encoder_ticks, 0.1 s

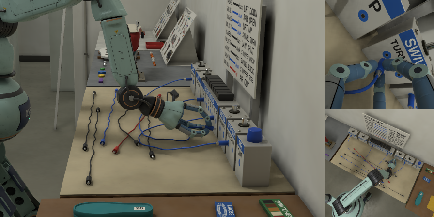R joints 25 57 101 -32 -55 72, 640 -201 833, 92 3 -39, 22 -87 45, 9, tips 0 -12 145, 12 7 145, -11 5 145. Torso joints 280. Base. Camera 401 -1763 1344, 7 96 -28, 100 -6 2
2329,2700,3192,1686,1418,2872,9,0,-12,145,12,7,145,-11,5,145,280,0,0,2048

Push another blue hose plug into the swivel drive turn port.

2329,2702,3187,1682,1422,2874,0,0,-3,141,-1,-1,138,2,-1,138,280,0,0,2048
